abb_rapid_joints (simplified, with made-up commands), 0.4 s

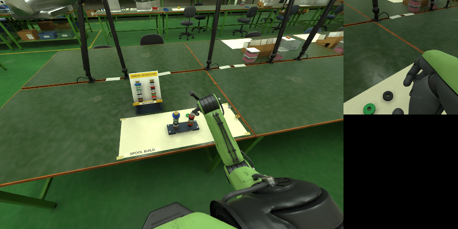R joints 17 25 115 -95 74, 555 -325 160, 40 19 -90, 43 -90 1, 26, tips 16 19 106, 16 75 108, 7 44 74, -10 41 65. Torso joints 649. Base. Head -18 48. Camera 124 -25 663, 64 -21 -74, -31 -95 0
MoveAbsJ [17.0,24.9,115.5,-95.0,74.2], v10, fine, tool0;
g_MoveTo 25.7;
Set_thumb [16.1,18.6,106.3];
Set_index [16.2,75.0,107.7];
Set_middle [6.6,43.6,73.8];
Set_ring [-9.9,40.6,65.3];
Set_torso [648.9];
Set_base [0.0,0.0,0.0];
Set_head [-18.1,47.9];

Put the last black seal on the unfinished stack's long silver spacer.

MoveAbsJ [22.4,25.5,95.1,-80.5,73.6], v300, fine, tool0;
Set_thumb [15.8,18.7,106.3];
Set_index [16.0,75.1,107.7];
Set_middle [6.6,43.5,73.5];
Set_ring [-9.9,40.4,66.1];
Set_head [-18.0,47.8];
